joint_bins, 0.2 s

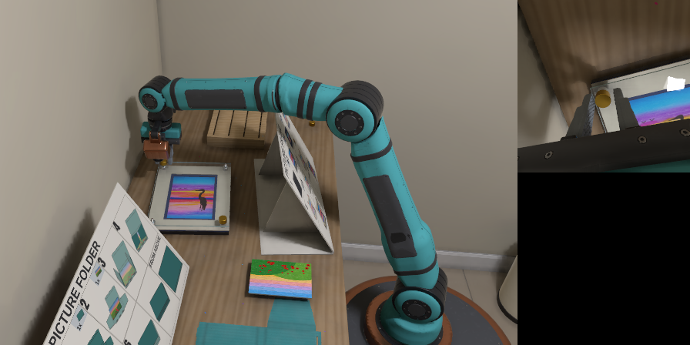R joints -28 23 81 0 76 -111, 782 387 56, 0 0 -100, -66 -75 0, 29. Base. Camera -342 1015 1001, 59 -53 -61, -65 -76 4

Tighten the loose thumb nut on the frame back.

128 128 128 128 128 57 83 128 128 128
